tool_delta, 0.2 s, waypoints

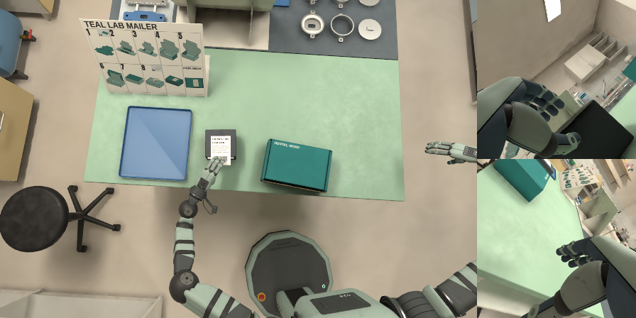R 747 970 186, -16 98 8, -89 -18 43, 81, tips 13 -11 103, 18 89 104, 3 90 105, -11 90 102. L -56 1025 162, 45 49 75, -25 87 -42, 36, tips 12 -15 104, 17 -63 105, 4 -63 105, -11 -64 102. Base. Camera 1964, 1 98 18, 100 -1 0

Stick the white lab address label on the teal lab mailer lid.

R500500500t500500500i500500500m500500500r500500500 L499500500500500500499t500500500i500500500r500500500 B500500500
